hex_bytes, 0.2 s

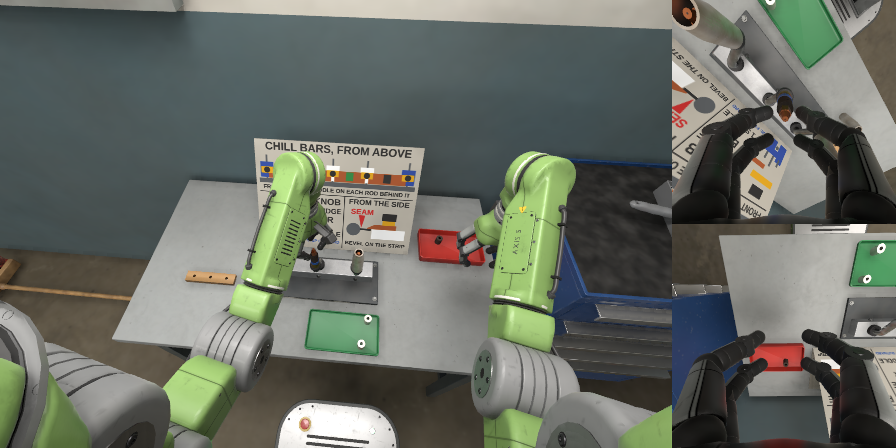R 324 615 342, 0 100 0, -100 0 8, 40, tips 18 -28 147, 18 28 147, -18 28 146, -18 -28 146. L -67 657 392, 0 100 0, -73 0 -68, 24, tips 19 20 147, 18 -20 146, -18 -20 146, -18 20 146. Base. Head 5 55. Camera 1639, 0 82 57, 100 0 0

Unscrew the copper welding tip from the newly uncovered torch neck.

800800800800800800AE78008008008008008008008008008008008008057DF8067FB8019E4D04800800800800800800800800800800800800800800800800800
